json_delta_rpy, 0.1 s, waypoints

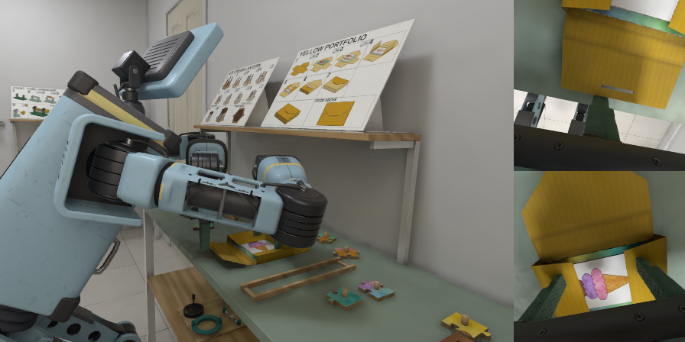R 475 -159 29, 1 1 -100, 0 -100 -1, 100. L 291 -139 36, -1 0 -100, 1 -100 0, 0. Base. Camera -9 -869 355, 52 84 -15, 85 -53 3

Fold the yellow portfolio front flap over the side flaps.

{"right": {"position": {"x": -0.5, "y": -0.8, "z": -8.0}, "rotation": {"roll": -0.6, "pitch": 0.5, "yaw": 0.1}}, "left": {"position": {"x": 8.0, "y": -1.1, "z": 11.6}, "rotation": {"roll": 0.1, "pitch": -0.2, "yaw": 0.0}}, "base": {"forward": 0.5, "left": 0.1, "turn_left": 0.0}}
